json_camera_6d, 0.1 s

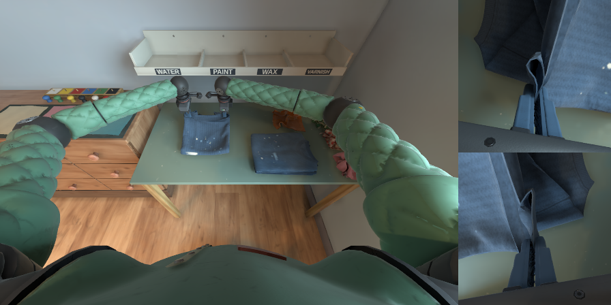R -27 -230 917, 0 42 91, 0 -91 42, 4. L -239 -229 919, 0 43 90, -1 90 -43, 4. Base. Head 0 52. Camera 1480, 0 -61 -79
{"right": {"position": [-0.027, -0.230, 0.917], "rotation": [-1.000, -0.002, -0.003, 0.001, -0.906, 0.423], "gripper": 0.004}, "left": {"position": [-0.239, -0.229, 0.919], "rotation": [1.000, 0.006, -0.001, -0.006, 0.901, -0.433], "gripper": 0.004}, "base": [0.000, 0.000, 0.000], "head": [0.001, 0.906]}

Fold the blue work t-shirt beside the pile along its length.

{"right": {"position": [-0.027, -0.236, 0.952], "rotation": [-1.000, -0.001, -0.001, 0.000, -0.912, 0.411], "gripper": 0.000}, "left": {"position": [-0.237, -0.235, 0.955], "rotation": [1.000, 0.005, -0.002, -0.006, 0.910, -0.414], "gripper": 0.000}, "base": [0.000, 0.000, 0.000], "head": [0.001, 0.905]}
